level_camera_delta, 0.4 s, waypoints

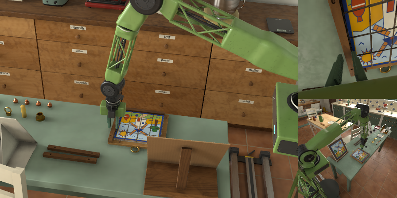R -108 1232 1441, 0 100 0, 99 0 -11, 24. Base. Camera 1262, 3 59 81, 100 -5 0

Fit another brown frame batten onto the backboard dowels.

R460491447500451500508 B500500500
